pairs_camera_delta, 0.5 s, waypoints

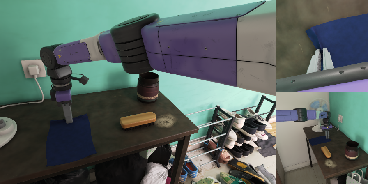R -281 109 671, -5 87 48, 36 47 -81, 8. Camera 443, 4 -88 -48

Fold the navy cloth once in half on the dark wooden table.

position x=+1 y=+5 z=-2 rotation rx=+0.1 ry=+0.0 rz=+0.0 grip=-3
